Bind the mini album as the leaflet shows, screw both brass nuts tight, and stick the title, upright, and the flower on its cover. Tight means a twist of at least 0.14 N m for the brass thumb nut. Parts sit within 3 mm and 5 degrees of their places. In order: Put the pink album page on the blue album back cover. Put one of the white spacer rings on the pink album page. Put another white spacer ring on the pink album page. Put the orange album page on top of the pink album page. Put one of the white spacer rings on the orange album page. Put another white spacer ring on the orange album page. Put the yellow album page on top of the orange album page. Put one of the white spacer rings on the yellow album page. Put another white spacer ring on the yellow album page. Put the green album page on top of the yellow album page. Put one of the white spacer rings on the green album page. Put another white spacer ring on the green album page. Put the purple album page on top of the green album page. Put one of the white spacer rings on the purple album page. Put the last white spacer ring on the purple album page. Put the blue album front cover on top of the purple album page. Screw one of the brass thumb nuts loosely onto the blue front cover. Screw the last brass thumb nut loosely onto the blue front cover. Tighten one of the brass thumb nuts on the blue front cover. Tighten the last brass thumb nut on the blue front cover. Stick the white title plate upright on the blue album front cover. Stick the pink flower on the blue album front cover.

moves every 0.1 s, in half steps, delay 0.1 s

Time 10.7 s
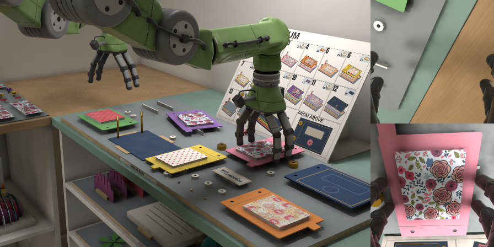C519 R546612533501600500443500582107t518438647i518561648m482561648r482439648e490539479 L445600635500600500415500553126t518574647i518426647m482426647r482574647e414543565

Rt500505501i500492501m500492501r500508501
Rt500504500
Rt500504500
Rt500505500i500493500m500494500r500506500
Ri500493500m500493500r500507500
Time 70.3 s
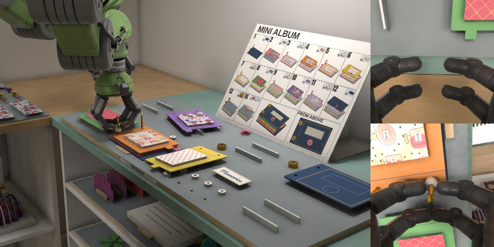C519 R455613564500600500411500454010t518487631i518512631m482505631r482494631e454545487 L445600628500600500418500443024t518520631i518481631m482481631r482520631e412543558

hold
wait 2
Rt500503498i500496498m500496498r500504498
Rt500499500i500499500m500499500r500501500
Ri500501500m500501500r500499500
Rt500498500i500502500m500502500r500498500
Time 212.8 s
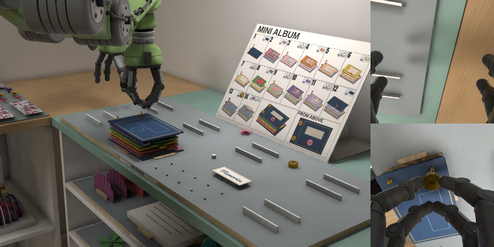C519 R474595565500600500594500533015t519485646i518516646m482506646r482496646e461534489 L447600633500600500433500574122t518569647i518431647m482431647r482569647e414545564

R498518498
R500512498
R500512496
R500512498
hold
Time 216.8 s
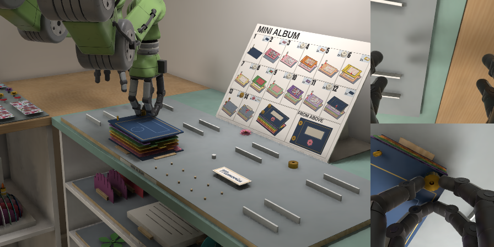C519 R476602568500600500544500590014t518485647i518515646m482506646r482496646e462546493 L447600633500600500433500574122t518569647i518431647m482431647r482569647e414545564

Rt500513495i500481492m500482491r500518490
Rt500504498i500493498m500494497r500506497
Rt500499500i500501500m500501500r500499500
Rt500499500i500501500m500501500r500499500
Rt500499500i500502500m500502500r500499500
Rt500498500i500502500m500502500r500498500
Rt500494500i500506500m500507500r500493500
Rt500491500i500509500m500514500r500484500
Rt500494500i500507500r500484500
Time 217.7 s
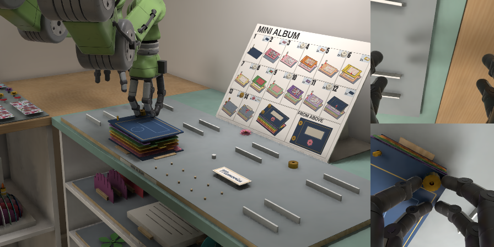C519 R476602568500600500544500590025t518479647i518520646m482512646r482491647e462546493 L447600633500600500433500574122t518569647i518431647m482431647r482569647e414545564

Rt500499500i500503500
Ri500499500
hold
hold
hold
R500474496
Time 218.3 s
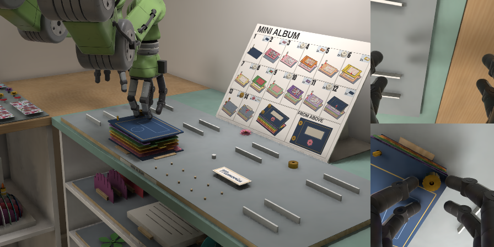C519 R476602568500600500544500590032t518476647i518524646m482523646r482476647e462546493 L447600633500600500433500574122t518569647i518431647m482431647r482569647e414545564

R504452494500498500500
R514452488500478500500
R526466480500456500500
R534480474500440500500
R538490470500430500500
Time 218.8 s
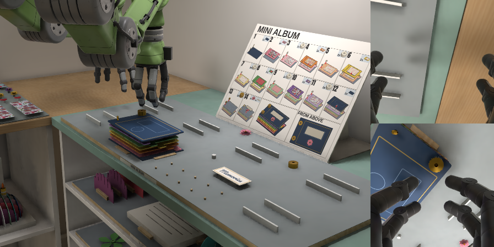C519 R480593566500600500524500597031t518476647i518524646m482523646r482476647e463545492 L447600633500600500433500574122t518569647i518431647m482431647r482569647e414545564

R542498468498424500500
R542498470498424500500
R542498470500424498500
R544500468500424498500
R544500466500424500500
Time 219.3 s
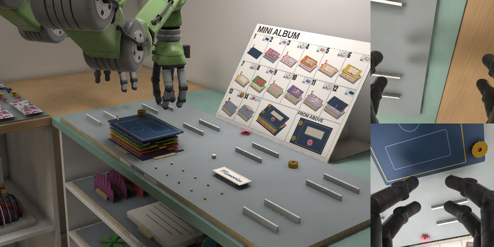C519 R491593558500600500457500590031t518476647i518524646m482523646r482476647e467545487 L447600633500600500433500574122t518569647i518431647m482431647r482569647e414545564

R544498468500424500500
R542498468500424500500
R542500468498424498500e512488488
R542500468500422498500e512486486 Le502494502
R542498468500422500500
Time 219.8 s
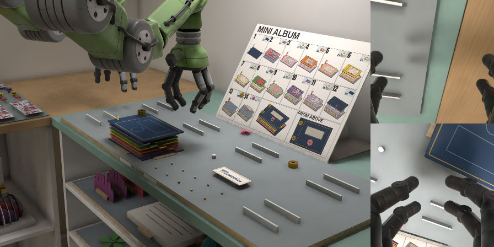C519 R503592551500600500409500542031t518476647i518524646m482523646r482476647e470544482 L447600633500600500433500574122t518569647i518431647m482431647r482569647e414545564

R544500466500424500500
R544498468500424498500
R544498468500424498500
R542498468500424500500
R542498468500424500500
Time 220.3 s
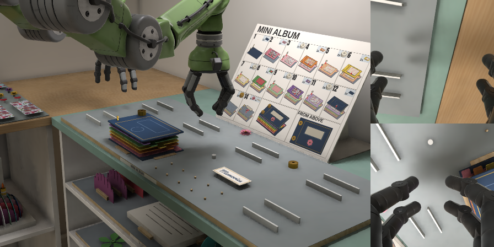C519 R514592543500600500404500473031t518476647i518524646m482523646r482476647e474542478 L447600633500600500433500574122t518569647i518431647m482431647r482569647e414545564

R542500468500424498500
R544498468500424498500
R544498468500424500500
R544498468500424500500
R542500468500424498500
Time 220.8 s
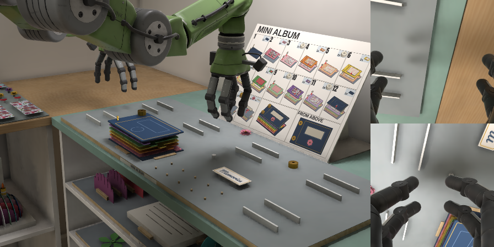C519 R526593535499600500443500418031t518476647i518524646m482523646r482476647e478539475 L447600633500600500433500574122t518569647i518431647m482431647r482569647e414545564

R542498468500424498500
R542498468500424500500
R544498468500424500500
R544500468500424500500
R542500468500424498500
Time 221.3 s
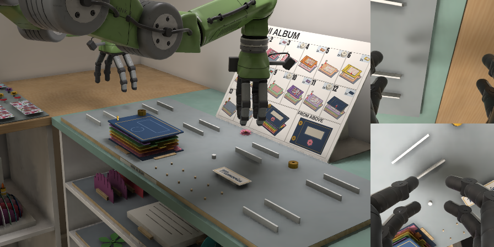C519 R538593527499600500510500400031t518476647i518524646m482523646r482476647e483536473 L447600633500600500433500574122t518569647i518431647m482431647r482569647e414545564

R540502470500424498500
R540506470500424500500
R540512470500426500500
R544526468500446500500
R548536464502468498500
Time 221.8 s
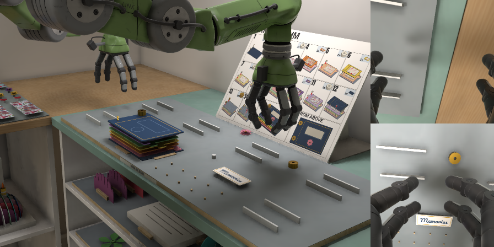C519 R549595520500600499570500429031t518476647i518524646m482523646r482476647e488533472 L447600633500600500433500574122t518569647i518431647m482431647r482569647e414545564

R544544466502486498500
R534542474
R518526486
R506508492
hold
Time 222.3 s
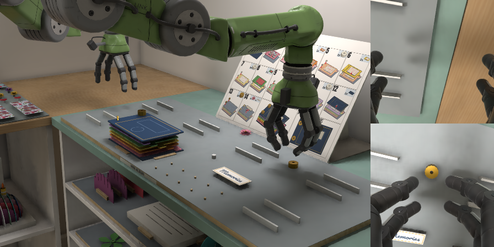C519 R558605514500600500576500435031t518476647i518524646m482523646r482476647e494534471 L448600633500600500433500574122t518569647i518431647m482431647r482569647e414545563

hold
hold
hold
R498500498
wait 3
R498514498m500501500
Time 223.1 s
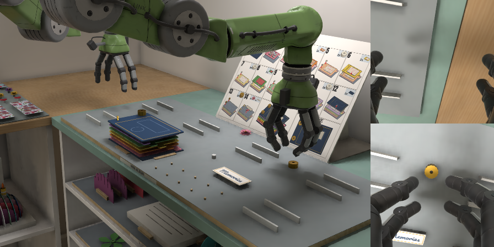C519 R558604514500600500576500435031t518476647i518524646m482523646r482476647e493534470 L447600633500600500433500574122t518569647i518431647m482431647r482569647e414545563

R498530498
R498536498
R500534500
R498530498
R498524498
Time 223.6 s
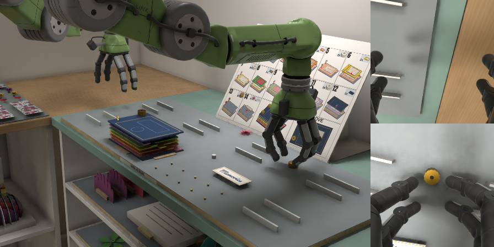C519 R557612514500600500576500435031t518476647i518524646m482524647r482476647e494536471 L447600633500600500433500574122t518569647i518431647m482431647r482569647e414545563

R498512498
R498504498
hold
hold
Rt500506500i500495500m500495500r500505500
hold
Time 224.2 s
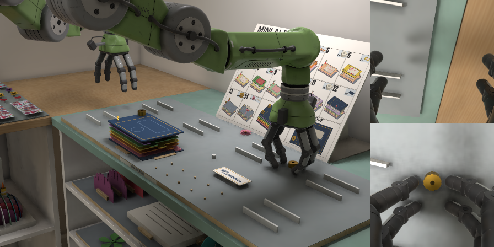C519 R557615514500600500576500435031t518476647i518524646m482524647r482476647e494537471 L447600633500600500433500574122t518569647i518431647m482431647r482569647e414545563

Rt500506500i500495500r500505500
Rt500506500i500495500m500495500r500505500
Rt500506500i500495500m500495500r500505500
Rt500504500i500495500m500495500r500505500
Rt500500499i500500499m500495500r500505500
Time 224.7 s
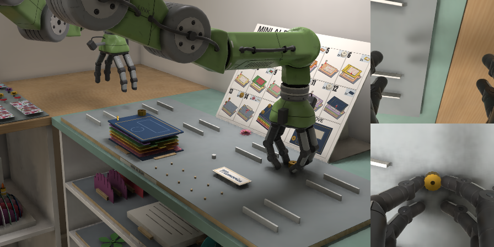C519 R557615514500600500576500435018t518484647i518518647m482517647r482483647e494537471 L447600633500600500433500574122t518569647i518431647m482431647r482569647e414545563

Ri500500499m500495500r500505500
Rm500495500r500505500
Rm500495500r500505500
Rm500495500r500505500
Rm500495500r500505500
